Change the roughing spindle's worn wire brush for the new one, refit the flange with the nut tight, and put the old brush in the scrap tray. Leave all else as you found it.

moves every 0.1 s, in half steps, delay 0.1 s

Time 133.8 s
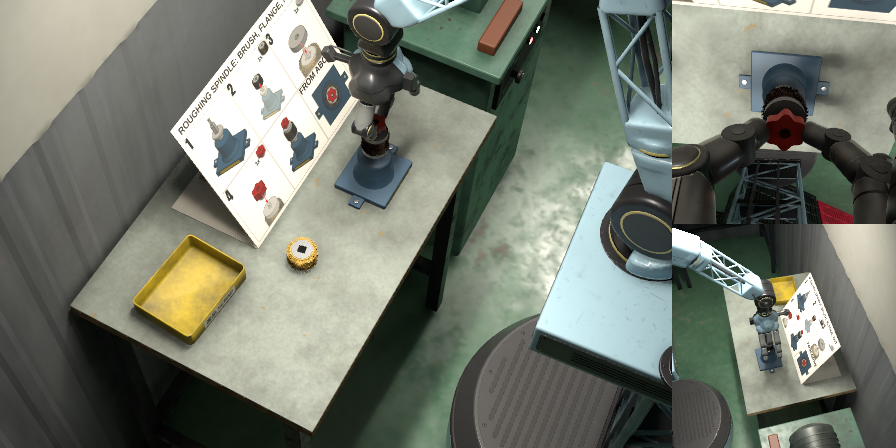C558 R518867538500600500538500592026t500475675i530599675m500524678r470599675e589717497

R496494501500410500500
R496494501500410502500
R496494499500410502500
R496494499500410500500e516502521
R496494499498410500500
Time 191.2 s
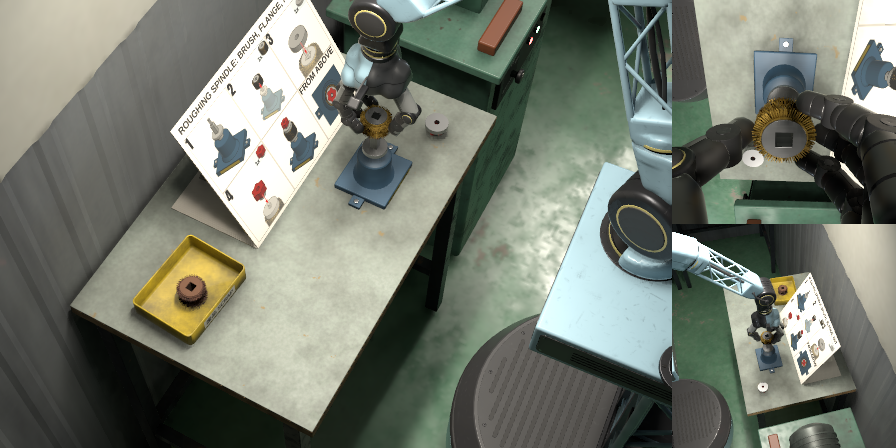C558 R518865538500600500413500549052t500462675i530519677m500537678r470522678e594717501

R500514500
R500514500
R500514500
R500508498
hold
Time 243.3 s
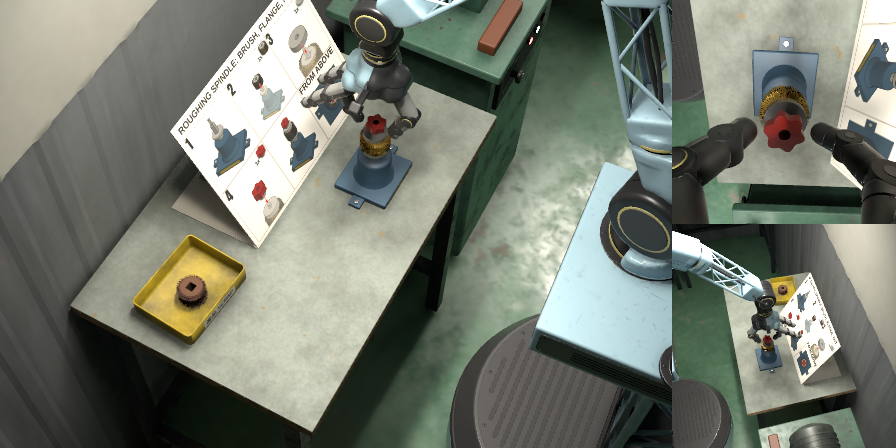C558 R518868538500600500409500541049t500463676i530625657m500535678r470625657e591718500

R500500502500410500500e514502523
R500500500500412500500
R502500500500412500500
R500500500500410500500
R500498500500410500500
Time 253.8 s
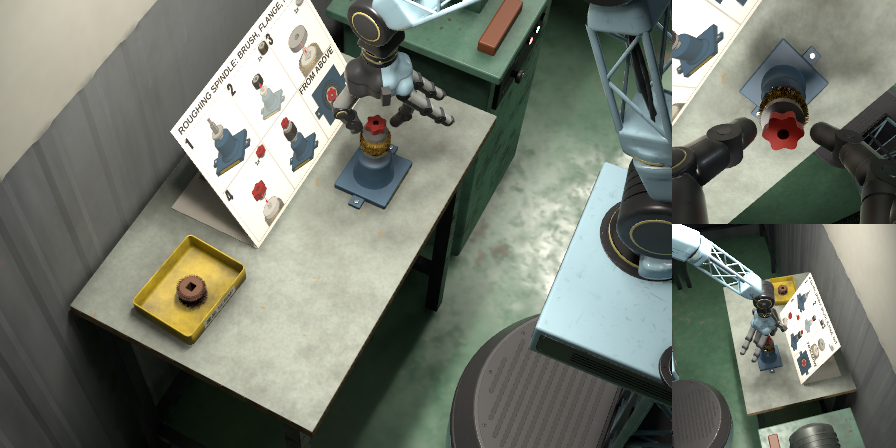C558 R518868539500600500597500526049t500463675i530622660m500535678r470624658e584718489

R500500500500412500500
R500500500500414500500
R500498500500414500500i500503497
R500498500500412500500
R500500500500412500500
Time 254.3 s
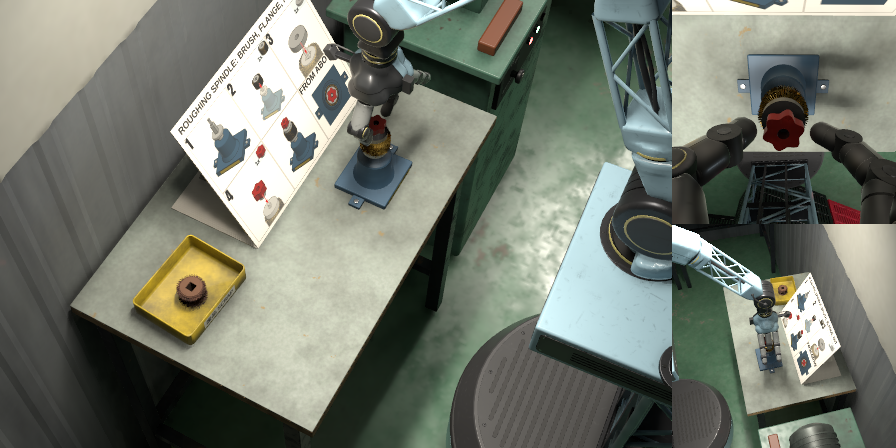C558 R518868539500600500545500589049t500463675i530621660m500535678r470624657e587718494

R500500500498412500500
R500500500498410500500i500503497
R502500502500410500500
R502500500500412500500
R500500500500412500500i500503497
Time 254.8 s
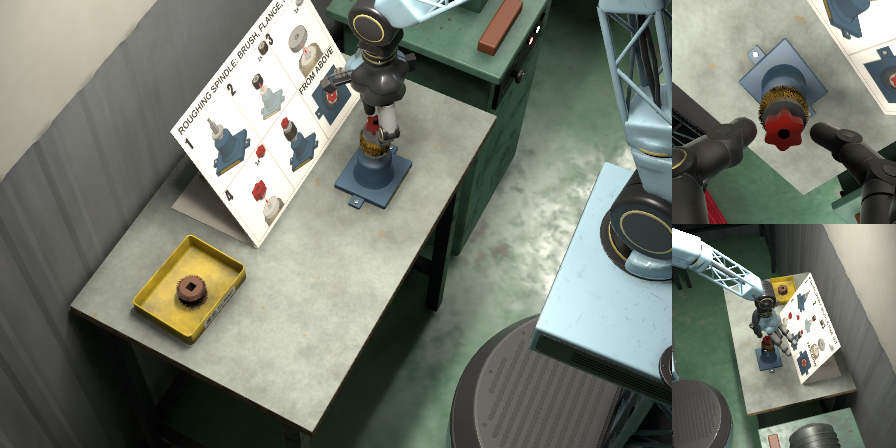C558 R518868539500600500463500593049t500463675i530620661m500535678r470624657e589718498

R500500500500410500500
R500500500500410500500i500503497
R500500500500410500500i500503497
R500500500500412500500i500503497
R500500500498412500500i500503497e514504525
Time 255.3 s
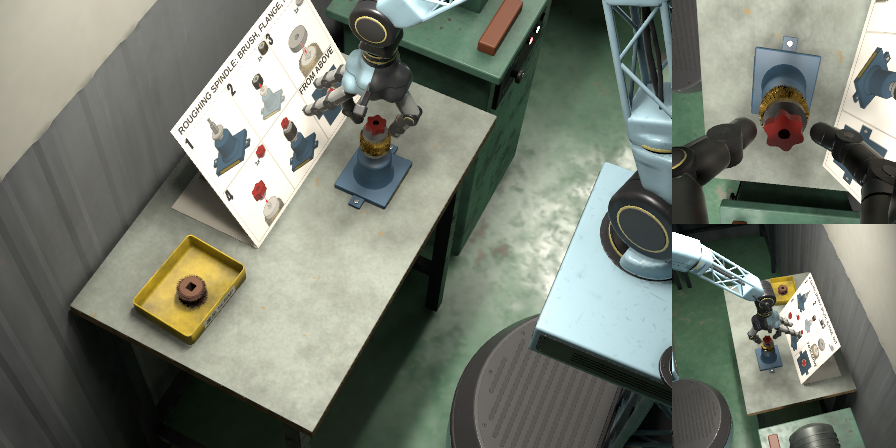C558 R518868539500600501405500533049t500463675i530618663m500535678r470624657e592718502

R502500500498410500500i500504497
R502500502500410500500
R500500500500410500500
R500500500500412500500i500505496
R502500500500412500500i500505496
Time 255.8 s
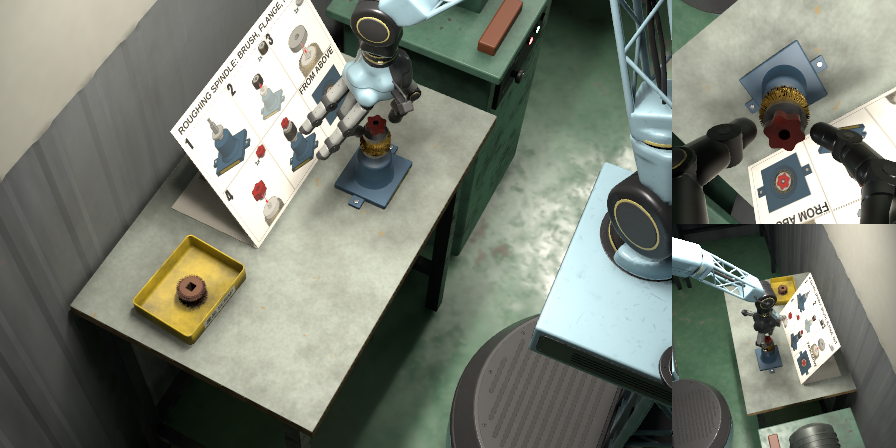C558 R518868538500600500413500450049t500463675i530620662m500535678r470624657e595719507

R502500498500410500500i500504496
R500500500500410500500
R498502502500410500500i500503497
R498500500500408500500i500503497e516508534
R500500500500406500500
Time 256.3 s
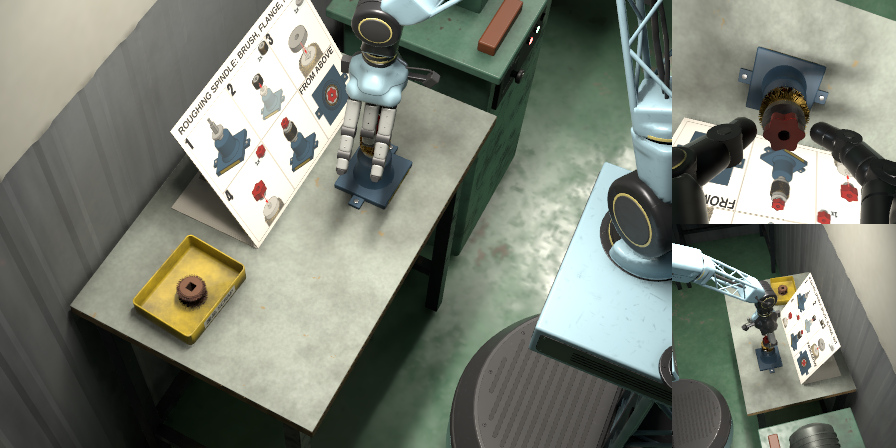C558 R518868539500600500481500402049t500463675i530621660m500535678r470624657e598720513

R502500500500406500500
R500500500500408500500
R500500500500408500500i500503497
R500500500500406500500
R500500500500404500500
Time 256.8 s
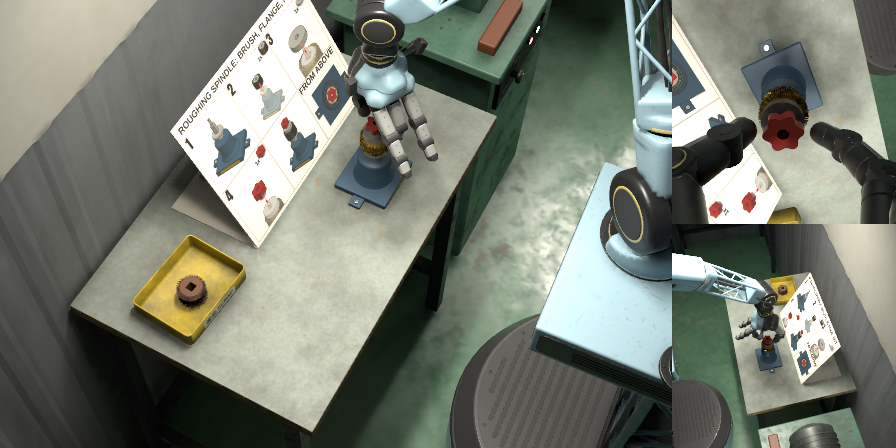C558 R518868539500600500564500423049t500463675i530620661m500535678r470624657e603722522

R498500498498408500500i500503497
R498500500498440500500
Ri500503497
Ri500503497
Ri500507494m500499500
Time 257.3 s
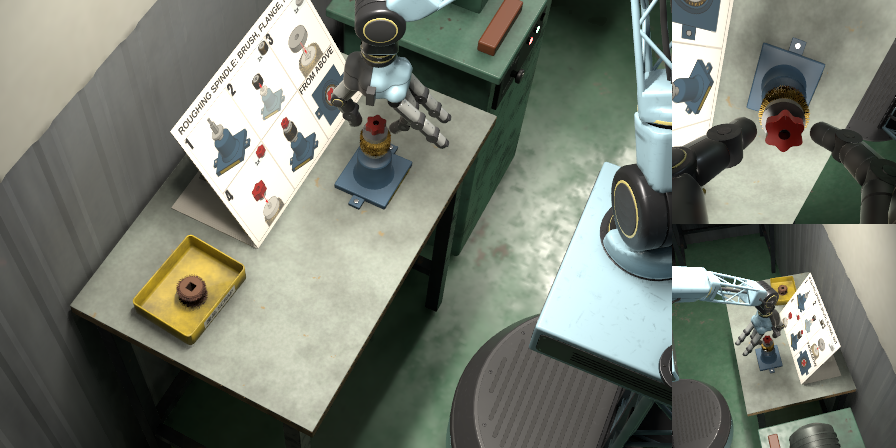C558 R517868539500600500597500476049t500463675i530618663m500535678r470624657e607726531

Rt500504500i500507494m500495500
hold
Ri500503497m500495500
Rt500504500m500495500
Rt500504500m500495500
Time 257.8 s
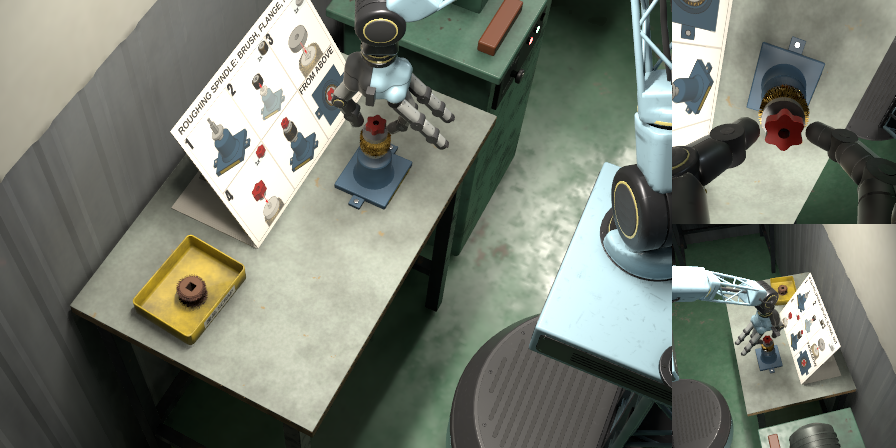C558 R517868539500600500597500476041t500466675i530624658m500530678r470624657e607726531

Rm500495500
Rt500504500m500495500
Rt500504501m500501500
Rm500501500
R500500500t500504501
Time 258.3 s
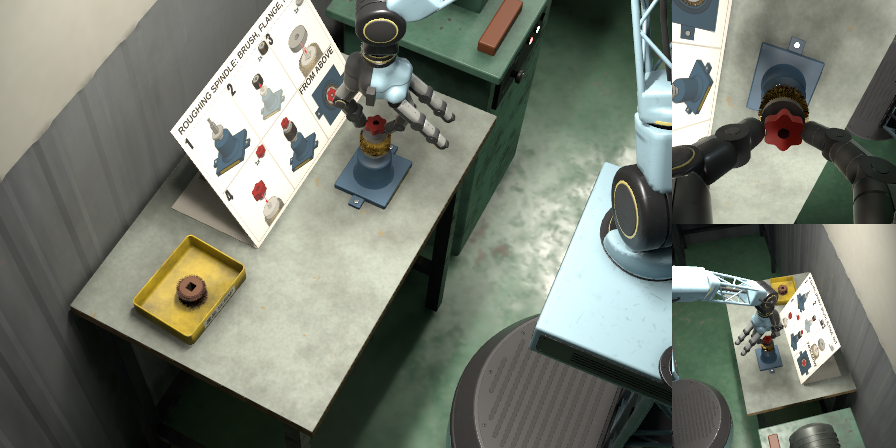C558 R518868539500600500597500475032t500471675i530625657m500526678r470624657e607726531

Rt500503499i500499501m500493498
Rt500512495i500494505m500478492r500497503
Rt500521491i500493506m500466485r500493506
Rt500524490i500492506m500463483r500492506
Rt500525490i500492506m500463483r500492506
Rt500524490i500492506r500492506
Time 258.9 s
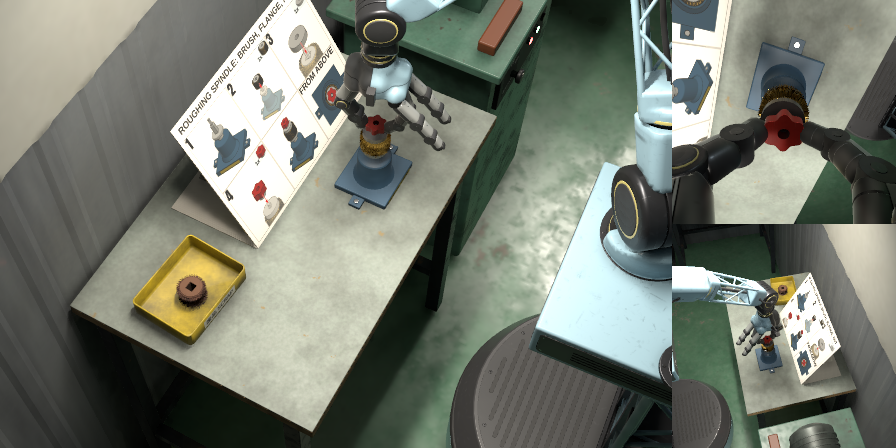C558 R518868539500600500597500476026t500474675i530617663m500523677r470617663e607726531

Ri500492505r500492505
Ri500492505r500492505
Ri500492505r500492505
R500500500500514500500i500492505r500492505e505502505
R502500500502532500500i500492505r500492505e505502507
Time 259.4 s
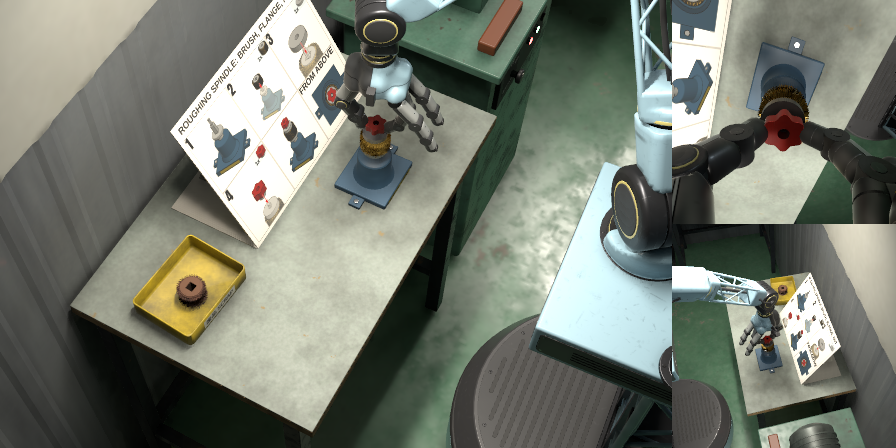C558 R518868539500600500597500474026t500474675i530605671m500523677r470606671e607726531

R502500500500558500500i500493504r500493503
R502500500500582500500
R502500500500594500500
R502500500502598500500r500497501
R502500500500598500500
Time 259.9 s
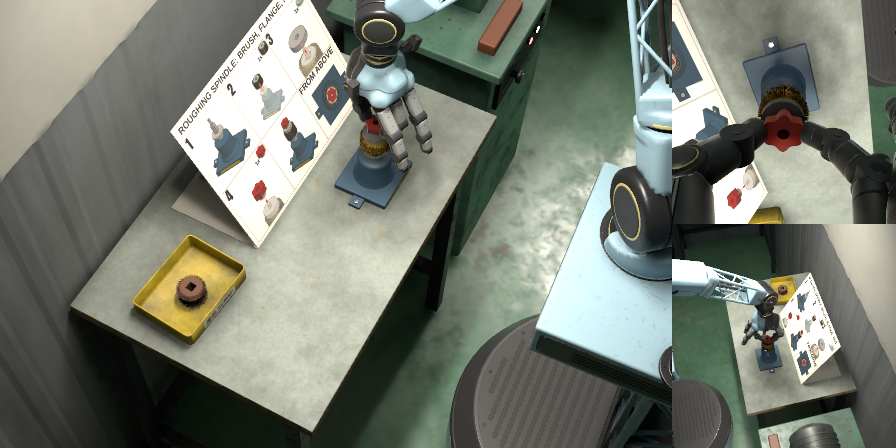C558 R518868539500600500560500420026t500474675i530597676m500523677r470597675e605724526

R502500500500598500500
R502500500500596500500
R502500500500594500500
R504500501500594500500
R504500501500594498500
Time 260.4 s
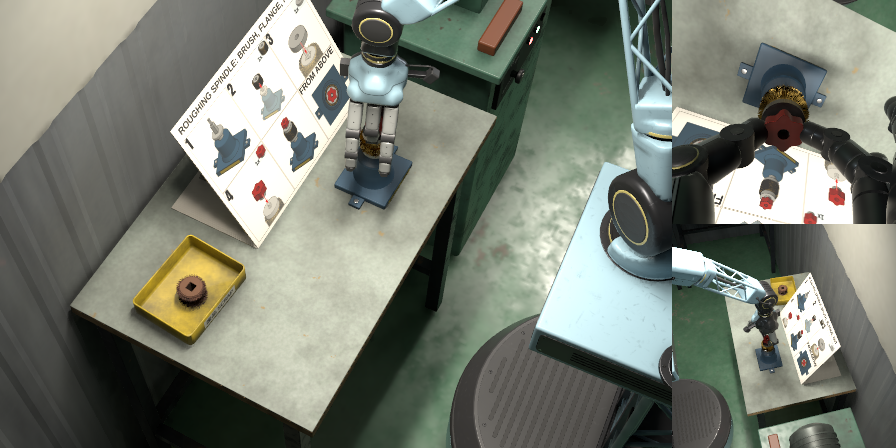C558 R518868539500600499474499403026t500474675i530597676m500523677r470595676e600720516

R504500501500592498500
R502500500502592500500
R502500498502592500500
R502500498500592498500
R502500498500590498500
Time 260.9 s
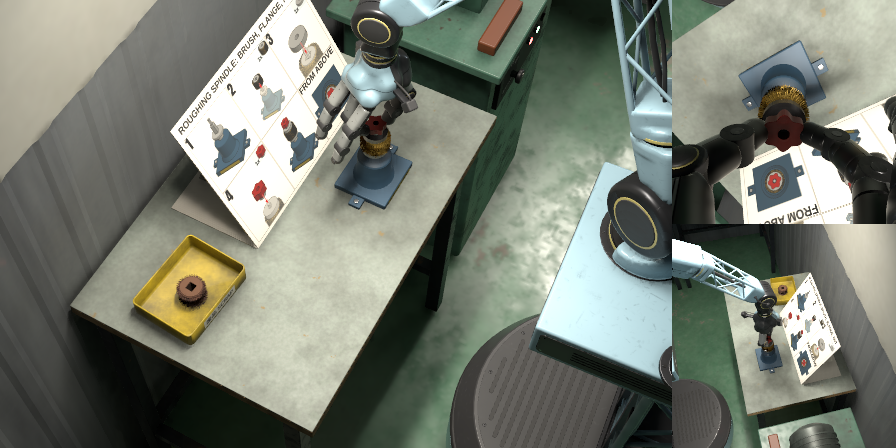C558 R518868539500600500409500458026t500474675i530597676m500523677r470595676e596719509

R502500498500588500500
R502500498500588500500
R502500498500590500500e492498486
R502500498500590500500
R502500498500588500500
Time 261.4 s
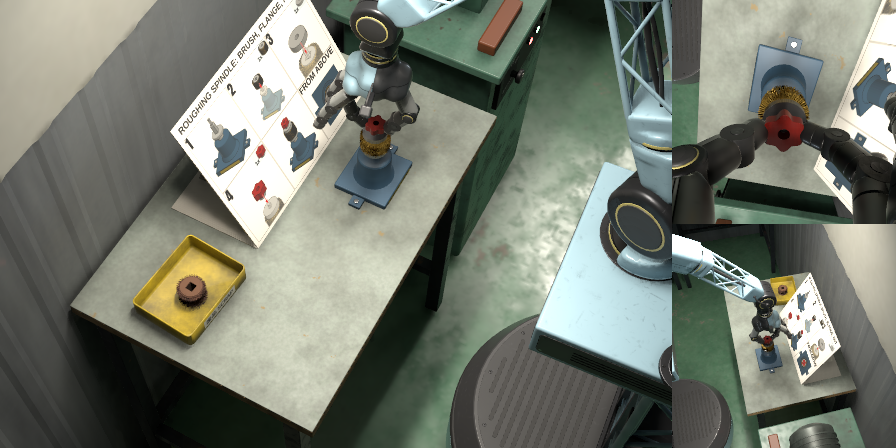C558 R518868539500600500408500539026t500474675i530597676m500523677r470595676e593718504

R500500498500588498500
R500498498500588498500
R500498498500588500500
R500498500500588500500
R500498500498588500500
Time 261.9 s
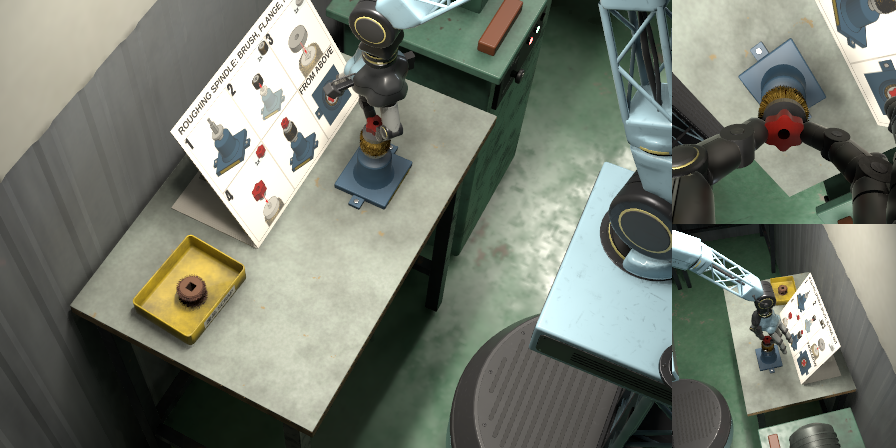C558 R518868539500600500467500594026t500474675i530597676m500523677r470595676e590718499

R500498500500588500500
R500498500500588500500
R500500500500588500500
R498500500500588500500
R498498500500588500500
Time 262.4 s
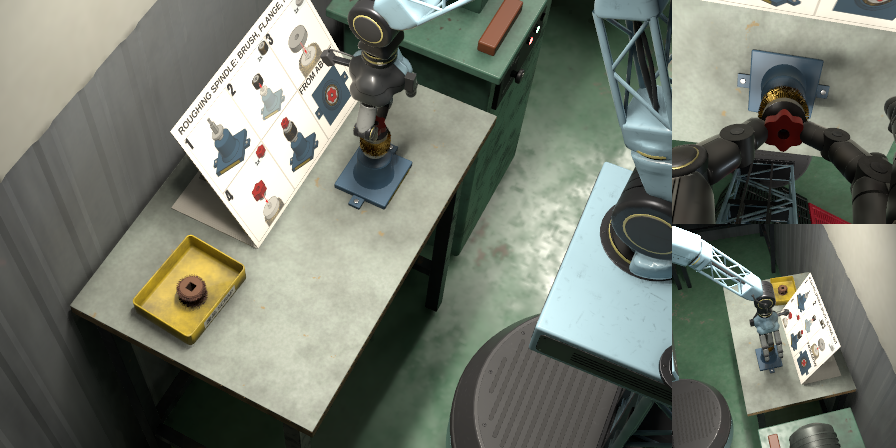C558 R518868539500600500548500588026t500474675i530597676m500523677r470595676e587718495

R500500500500588500500
R500500500500588500500e496500491
R500498500500588500500
R500498500500574502500
R500500500500540502500
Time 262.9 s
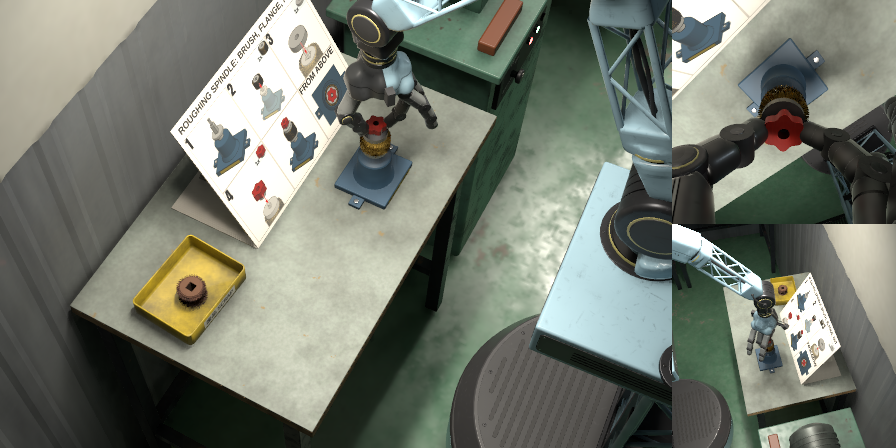C558 R518868539500600500597500524026t500474675i530597676m500523677r470595676e585718491

R500498500500512500500
hold
hold
R500498500500514502500
R500498500500530502500
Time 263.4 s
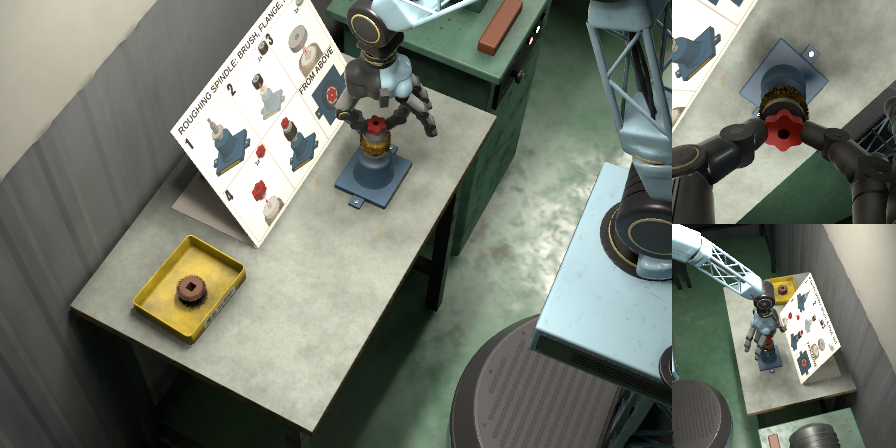C558 R518868539500600500599500512026t500474675i530597676m500523677r470595676e584718490

R500498500500536500500
R500498500500538500500
R502498502500538500500
R502498502500536500500
R500498502500536500500
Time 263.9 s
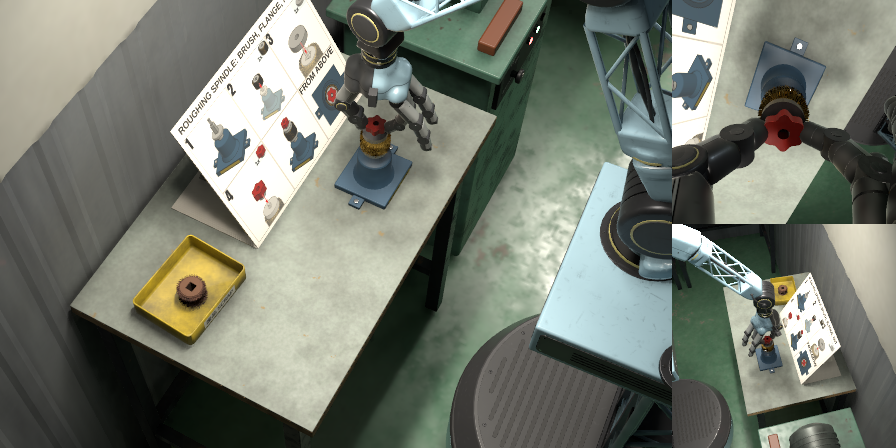C558 R518868539500600500598500478026t500474675i530597676m500523677r470595676e583718488

R500498500500536500500
R500498500502530500500
R500498500502524502500
R502498500500520502500
R502498502500518500500
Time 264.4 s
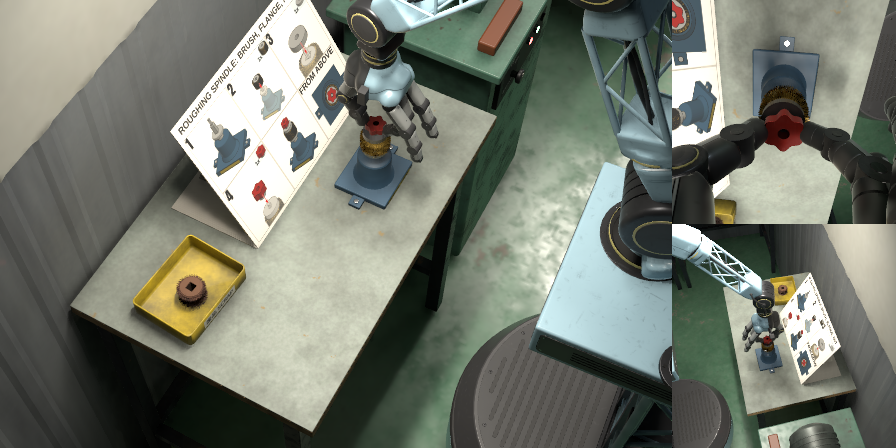C558 R518868539500600500587500452026t500474675i530597676m500523677r470595676e582718486

R502498502500512500500
hold
hold
R502498500500506500500e493502482
R500498500500512500500e485504473
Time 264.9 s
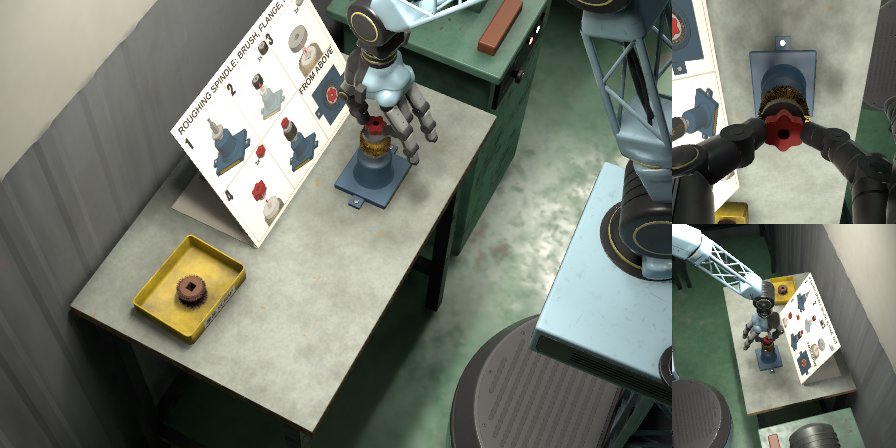C558 R518868539500600499583500445026t500474675i530597676m500523677r470595676e581718486

R500498500502516500500e481504470
R502498500502516500500e480504468
R500498500500514500500e478506465
R500498500500514500500e480508468
hold
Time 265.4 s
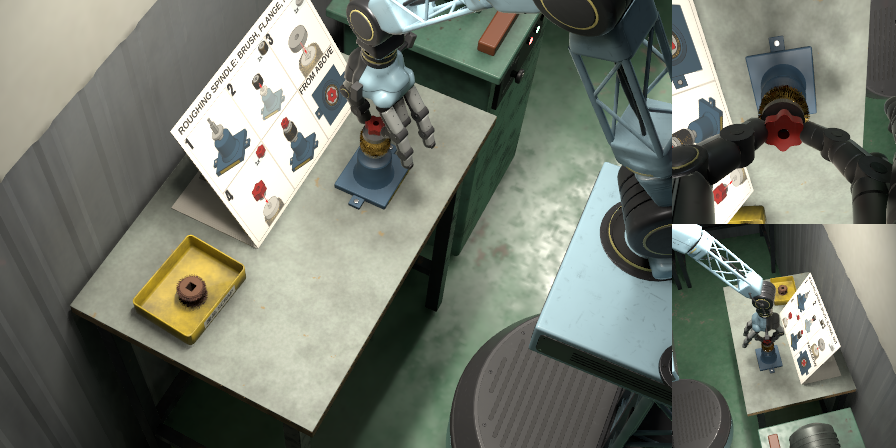C558 R518868539500600499575500434026t500474675i530597676m500523677r470595676e576720478

hold
hold
Rt500512496m500480493
Rt500499500m500499500
Rm500501500
hold
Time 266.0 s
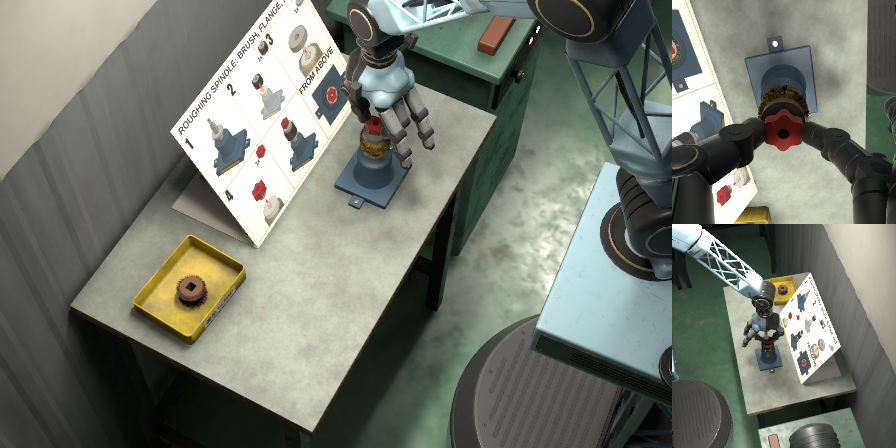C558 R518868539500600500574500432029t500472675i530597676m500524678r470595676e575720476

Rt500500499
Rt500499500m500500499
Rt500495500i500502499m500504500r500502499
Rt500490500i500514492m500510500r500514493
Ri500520487r500520489
Rt500495500i500520486m500506500
Ri500514489r500515489
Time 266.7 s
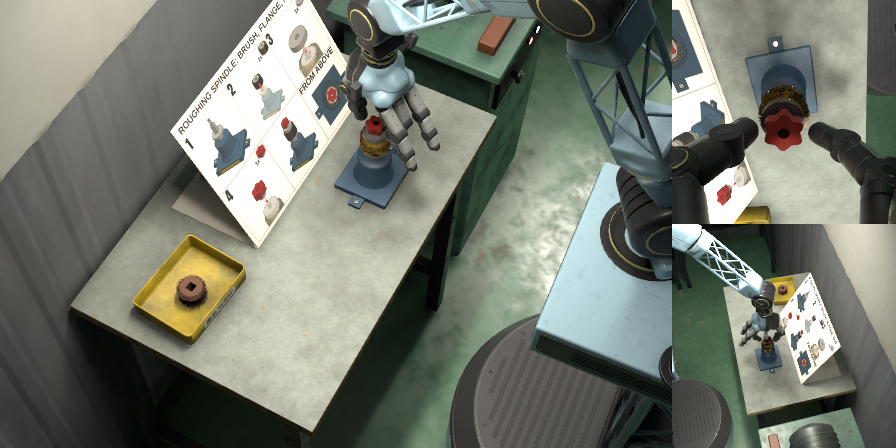C558 R518868539500600500573500432048t500463675i530612667m500534678r470610668e575720476

Ri500509493r500511491
R500500500500492500500r500509493e497502493
R500500500500478500500i500503498r500505496e494502491
R502500500500454500500i500501499
R502500500500428500500
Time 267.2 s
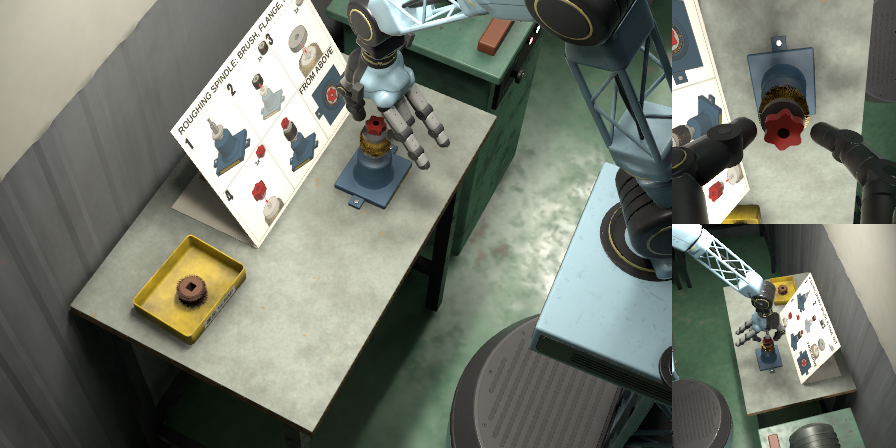C558 R517868538500600500581500441049t500463675i530625657m500535678r470624657e574721475

R502500502500412500500
R500500500500408500500i500503497
R500500500500410500500
R500498500500412500500
R500498500500412500500
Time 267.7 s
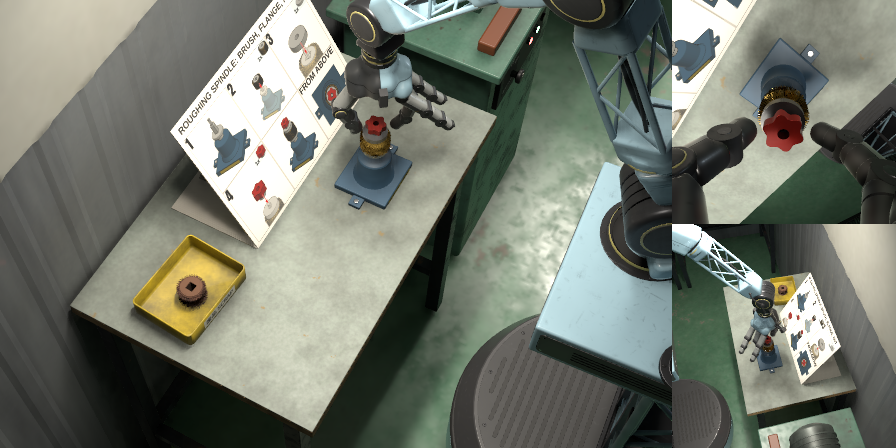C558 R518868539500600500598500520049t500463675i530622660m500535678r470624657e578719481

R500500500500412500500
R502500500500410500500i500504496
R502500500500410500500
R500498500498412500500
R500498500498420500500i500503497
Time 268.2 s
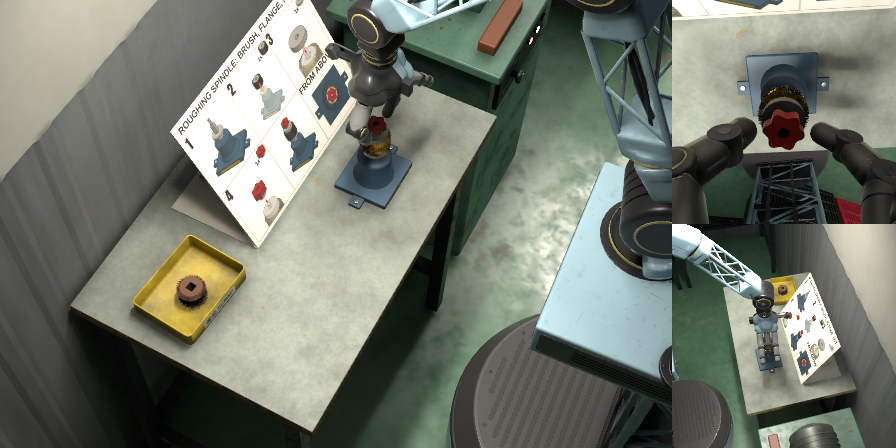C558 R518868538500600500550499587049t500463675i530622660m500535678r470624657e582718486

R500500500500452502500
hold
R500500500500500500500
Rt500501500m500499500
Rt500504500m500496500
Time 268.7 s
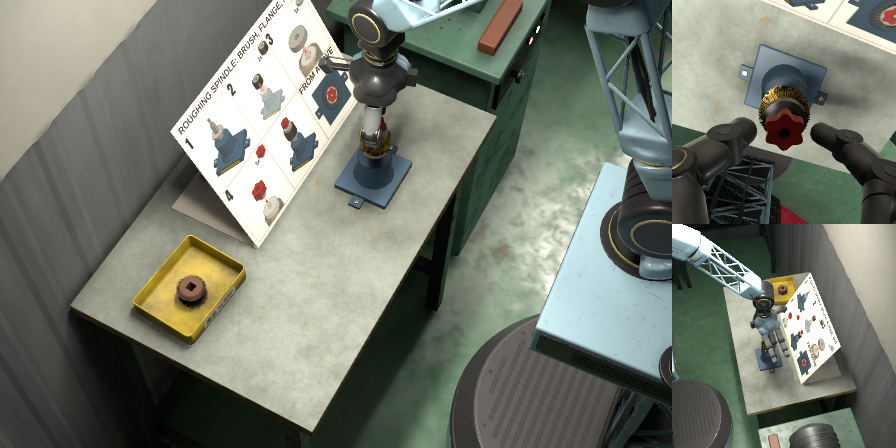C558 R518868538500600500522500598049t500463675i530621660m500535678r470624657e583718488

hold
Rt500504500m500496500
Rt500504500m500496500
Rt500504500m500496500
Rt500504500m500496500
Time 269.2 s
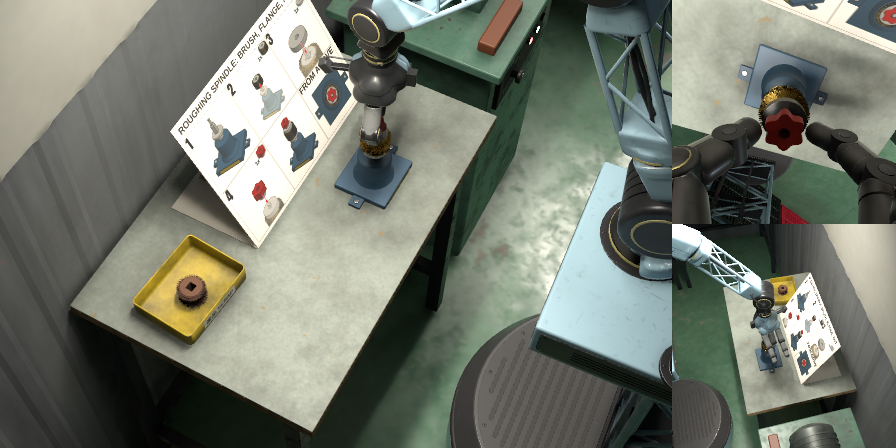C558 R518868538500600500522500597039t500468675i530621660m500530678r470624657e583718488

Rt500504501m500496501
Rt500504501m500496501
Rt500504500m500496500
Rt500505500m500499500
Rt500506498i500503497m500490497r500499501
Rt500515495i500500499m500476491r500494505
Rt500523490i500496503m500463482r500493506
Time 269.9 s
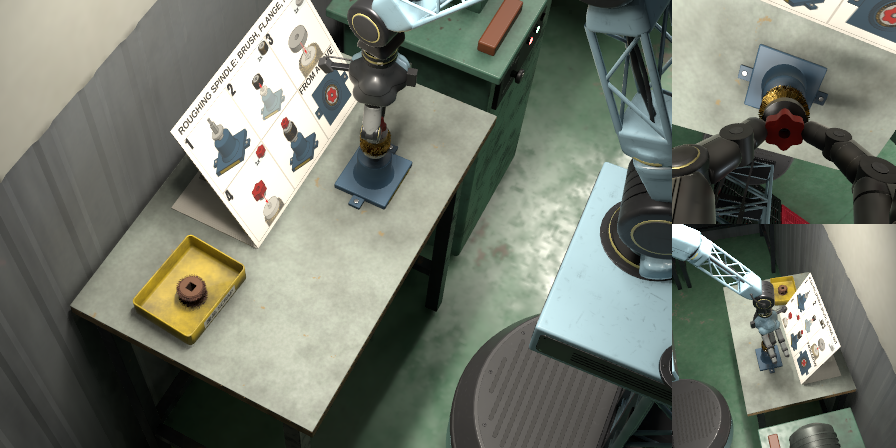C558 R518868538500600500523500597030t500473676i530621661m500526679r470624657e583718488

Rt500525489i500494505m500461481r500492506
Ri500495504r500492506
Ri500496503r500492506
Rr500492505
Ri500497502r500492505
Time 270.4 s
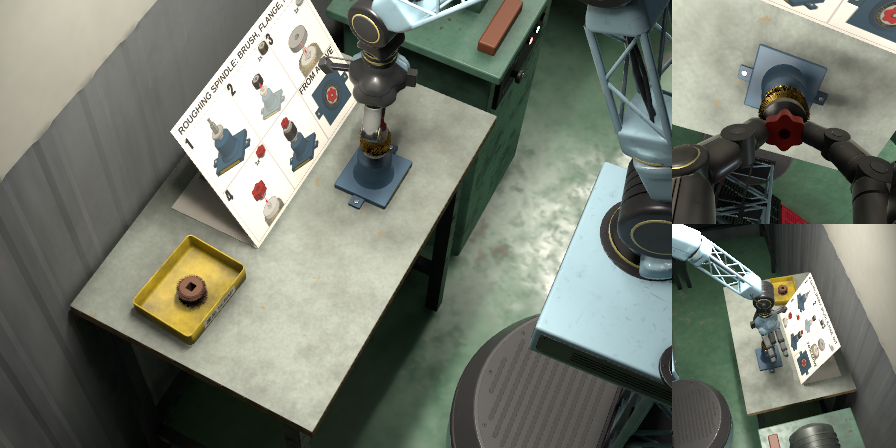C558 R518868538500600500522500597026t500474675i530612668m500524678r470613666e583718488

R500498500500502500500r500492505
R500498500500510500500i500498501r500492505
R500498500500518500500r500492505
R500498500500524500500i500498501r500494503
R500498502500524500500i500496502
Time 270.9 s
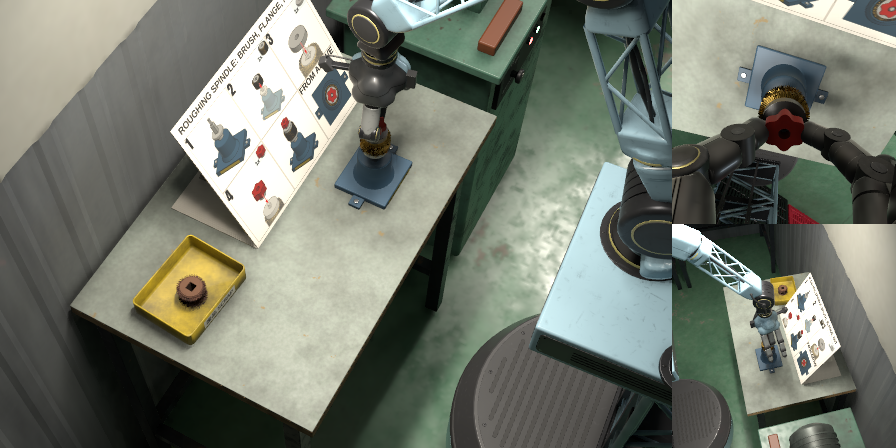C558 R518868538500600500529500596026t500475675i530608670m500524678r470601674e583718487

R500498502500524500500
R500498502500524500500i500496502r500498501
R500498500500522500500i500495502r500498501
R500498500500520502500
R500498502500512502500i500495502
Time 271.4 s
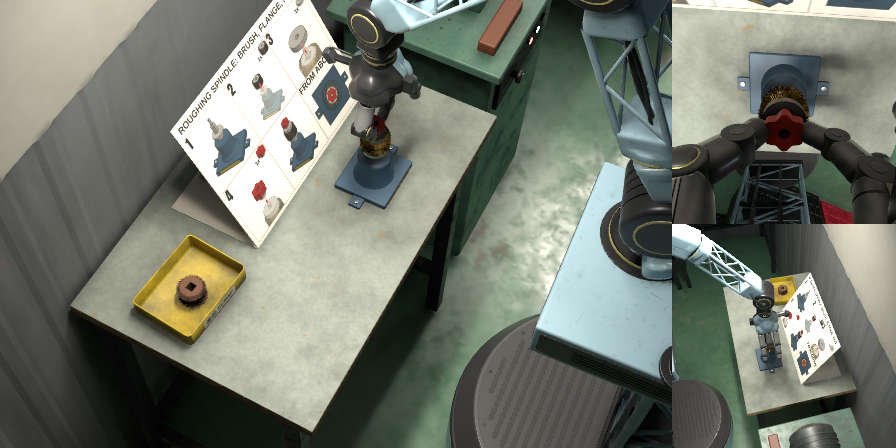C558 R518868538500600500550499587026t500475675i530602673m500524678r470596676e582718486

Ri500495502r500499500
hold
hold
R500498502500508500500
R500500502500516500500
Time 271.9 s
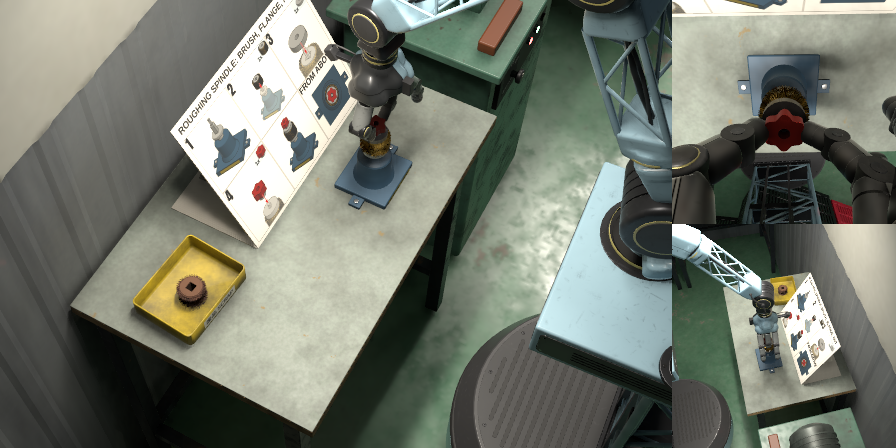C558 R518868538500600500554500584026t500474675i530595676m500524678r470595676e582718486

R500500502500520500500
R502498502500520500500
R500498502500518500500
R500498502500518500500
hold
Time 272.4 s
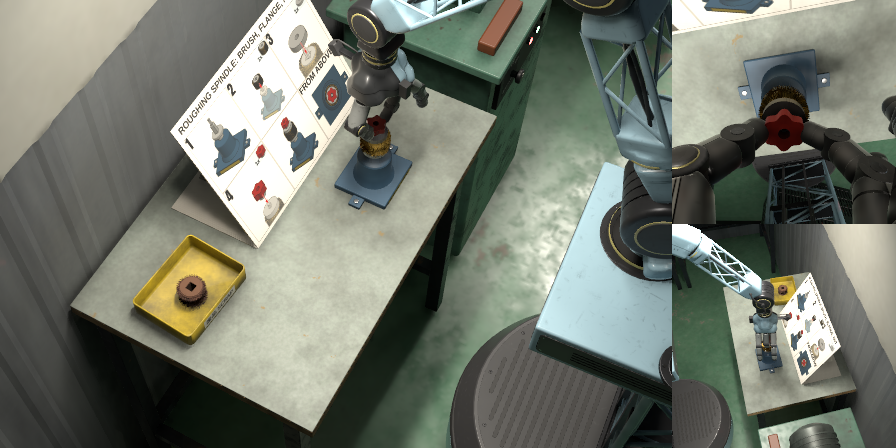C558 R518868538500600500567500574026t500474675i530595676m500524678r470595676e581718485

hold
hold
R500498502500510500500
R500498502500518500500
R500498502500518500500
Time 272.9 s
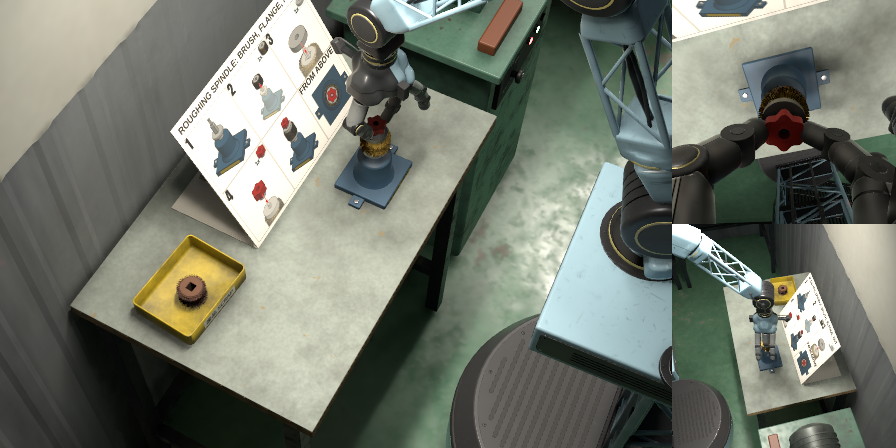C558 R518868538500600500572500569026t500474675i530595676m500524678r470595676e581718485

R500498502500518500500
R500498502500520502500
R500498502500518502500
R500498502500512500500
hold
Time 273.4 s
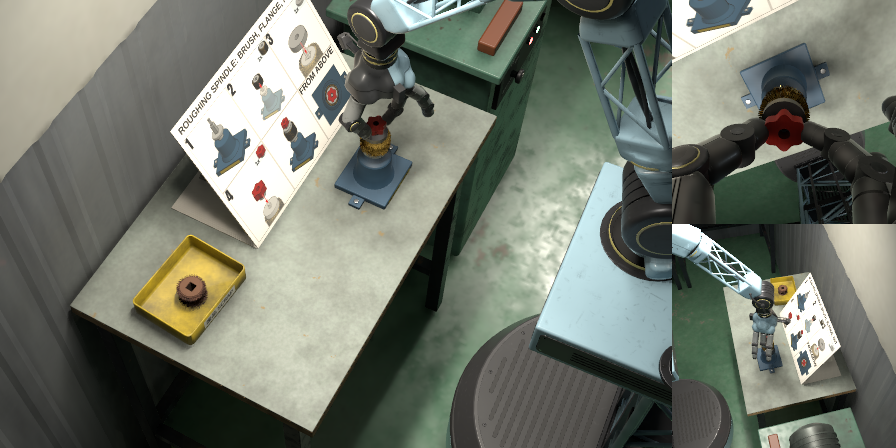C558 R518868539500600500583500556026t500474675i530595676m500524678r470595676e580719484

hold
R500498502500508500500
R500498502500516500500
R500498502500520500500
R500498502500520500500
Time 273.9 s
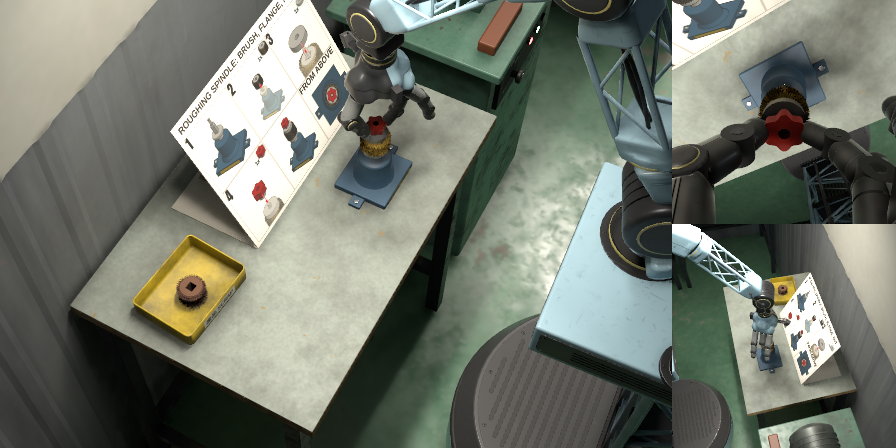C558 R518868539500600500586500550026t500474675i530595676m500524678r470595676e579719483

R500498502500520500500
R500498502500520502500
hold
R500498502500506500500
hold
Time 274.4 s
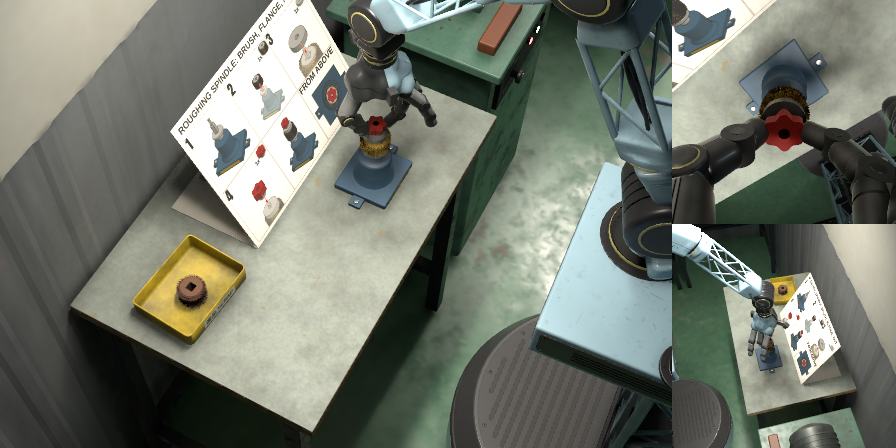C558 R518868539500600500593500537026t500474675i530595676m500524678r470595676e579719482

hold
R502498502500510500500
R502498502500518500500
R502498502500520500500
R502498502500520500500
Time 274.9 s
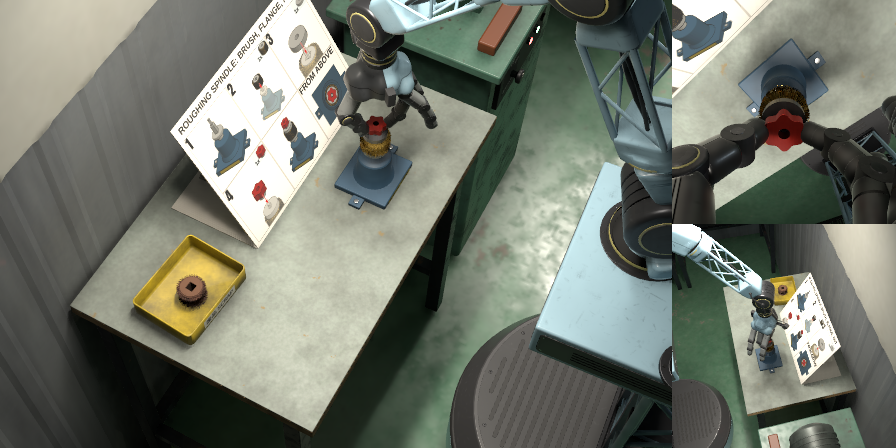C558 R518868539500600500595500531026t500474675i530595676m500524678r470595676e579719482

R502498502500522500500
R502498502500520500500
R502498502500514500500
hold
hold
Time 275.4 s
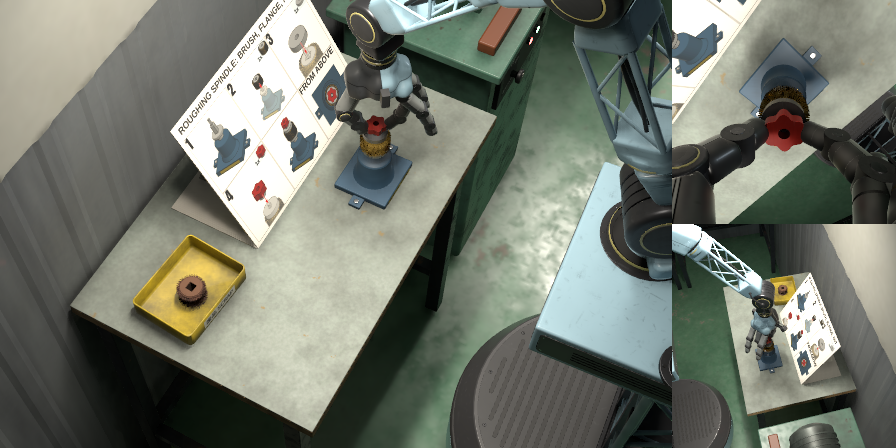C558 R517868539500600500599500517026t500474675i530595676m500524678r470595676e578719481

R502498502500510502500
R502498502500518502500
R502498502500522500500
R502498502500522500500
R502498502498522500500
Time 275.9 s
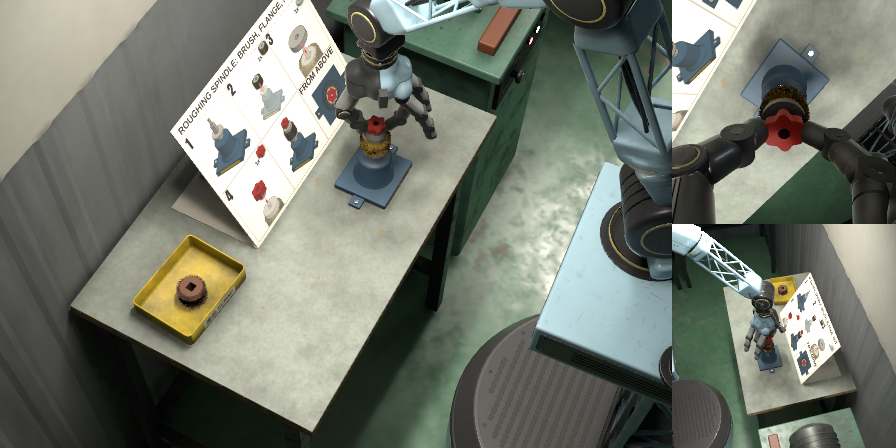C558 R518868539500600500600500509026t500474675i530595676m500524678r470595676e578719480

R502498502498522500500
R502498502500516500500
hold
hold
Rt500519493m500470488
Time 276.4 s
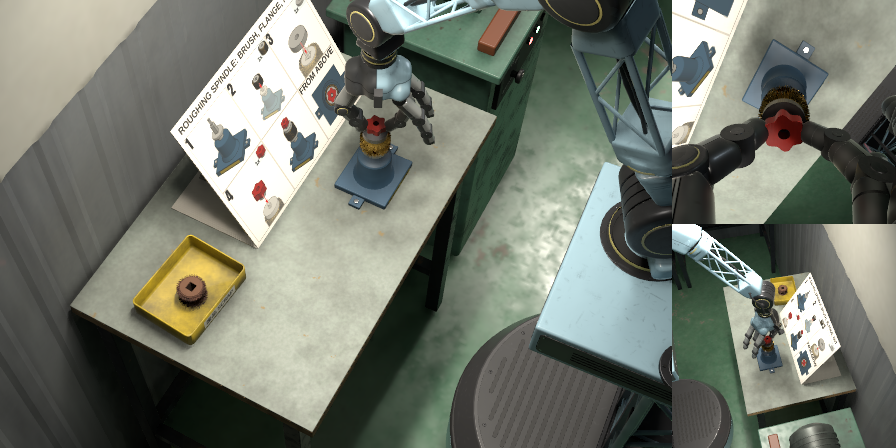C558 R517868539500600500600500497027t500474675i530595676m500524678r470595676e577720479

Rt500507498m500489497
Rt500499500m500500501
Rm500501500
R500500500
Rt500500499m500500499
Rt500498499m500502499
Rt500493500i500510495m500507500r500510495
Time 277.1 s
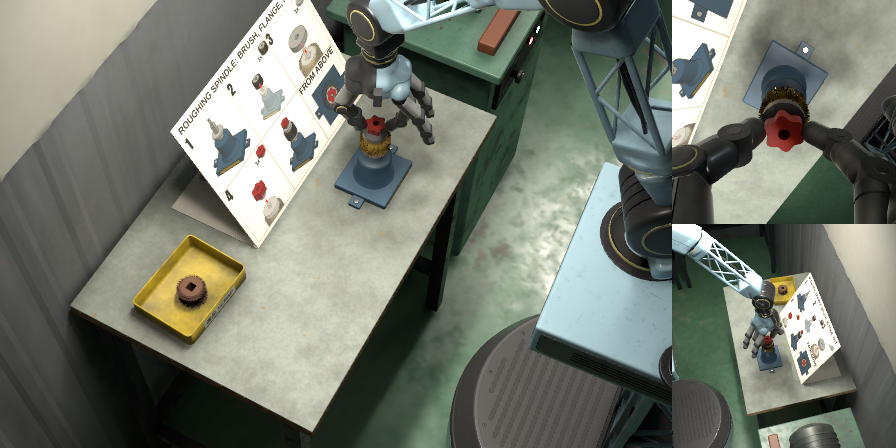C558 R518868539500600500600500495032t500471675i530595676m500526678r470595676e577719479

Rt500488500i500517491m500512499r500517491
Ri500517490m500510500r500517490
Rt500493500i500516489r500516489
Ri500513490r500514489
R500496500t500498500i500510493m500502500r500511492
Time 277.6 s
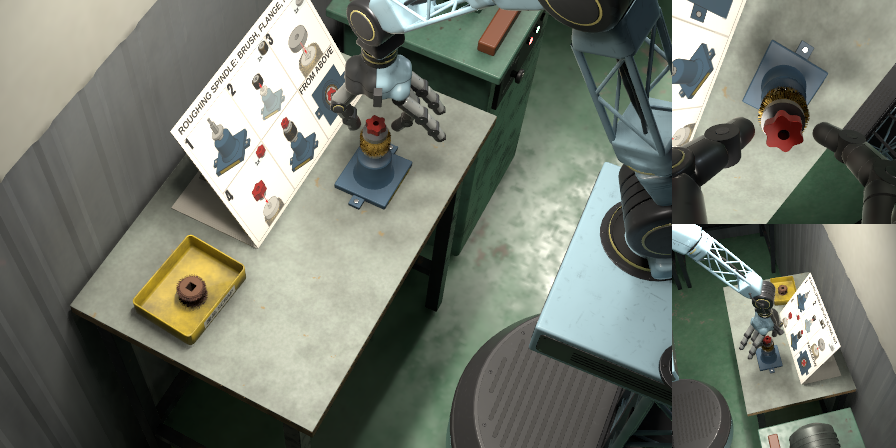C558 R518868539500600500600500495054t500460675i530615664m500538678r470615664e577719479

R500484500500496500500t500497500i500507495m500503500r500507495
R500468500500492500500m500502500
R502460500500490500500t500496500i500501499m500504500
R502462500500488500500t500498500m500502500r500500499
R502462500500488500500t500495500m500505500
